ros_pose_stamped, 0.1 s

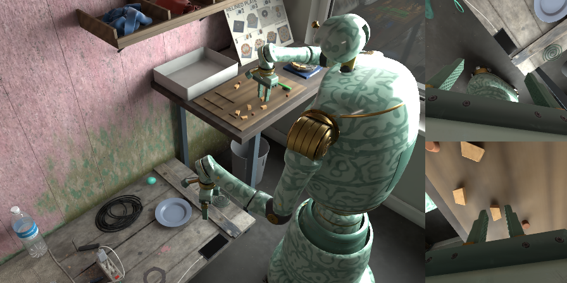R 490 -205 848, 0 0 -100, 96 -27 0, 31. L 422 292 630, 0 0 -100, 47 -88 0, 110. Base. Camera -139 991 1746, 46 -60 -66, -80 -61 0
right_pose: {position: {x: 0.4896, y: -0.2048, z: 0.8481}, orientation: {x: -0.796, y: -0.605, z: 0.001, w: 0.001}}
right_gripper: {position: 0.0305}
left_pose: {position: {x: 0.4217, y: 0.2919, z: 0.6303}, orientation: {x: -0.970, y: -0.242, z: 0.001, w: 0.001}}
left_gripper: {position: 0.1100}
base: {forward: 0.0000, left: 0.0000, turn_left: 0.000}

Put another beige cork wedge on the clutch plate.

right_pose: {position: {x: 0.4894, y: -0.2057, z: 0.8478}, orientation: {x: -0.796, y: -0.605, z: 0.001, w: 0.001}}
right_gripper: {position: 0.0085}
